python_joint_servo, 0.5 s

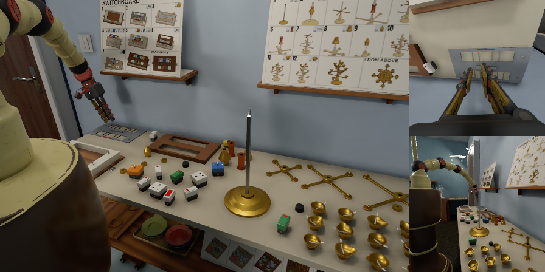R joints -27 67 17 42 -21 54 51, 783 303 104, 16 -24 -96, 21 96 -20, 22. Torso joints 340. Base. Camera -256 -534 593, 85 28 -45, 29 -96 -5
arm.servo_j([-0.480, 1.161, 0.299, 0.733, -0.359, 0.944, 0.891])
arm.gripper.move(0.022)
torso.move(0.340)
base.move(0.000, 0.000, 0.000)

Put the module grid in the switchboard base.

arm.servo_j([-0.479, 1.197, 0.242, 0.742, -0.345, 0.914, -0.050])
